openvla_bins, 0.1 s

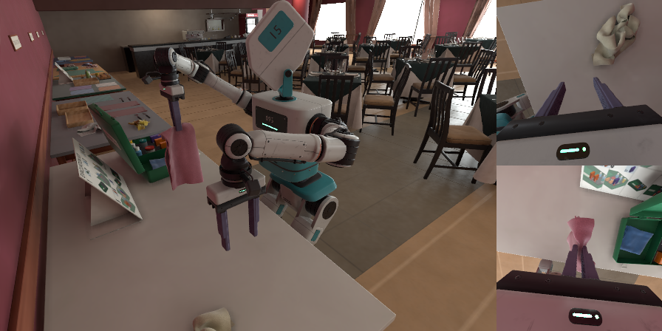R -279 -152 1054, 4 88 47, -57 -37 73, 10. L -21 178 664, 3 88 47, -82 29 -48, 70. Base. Camera 1500, -3 -88 -48

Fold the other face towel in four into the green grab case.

121 121 138 128 127 128 11 128 128 128 128 128 128 140 128 128 128
